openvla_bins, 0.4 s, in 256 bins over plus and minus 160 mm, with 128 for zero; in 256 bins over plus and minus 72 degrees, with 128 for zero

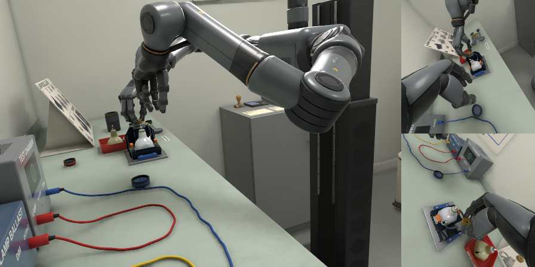R -210 -51 1031, 11 96 27, -58 28 -76, 16, tips 17 31 123, 25 64 124, 6 63 123, -13 41 58. L -109 -71 785, 10 96 26, 57 16 -81, 31, tips 16 -23 124, 26 -70 125, 6 -71 125, -13 -41 66. Base. Camera 322, -10 -96 -26

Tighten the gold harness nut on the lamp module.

128 128 128 136 198 147 4 128 128 128 128 128 128 128 128 128 128 128 128 128 128 128 128 128 128 81 128 128 128 128 128 128 128 128 128 128 128 128 128 128 128
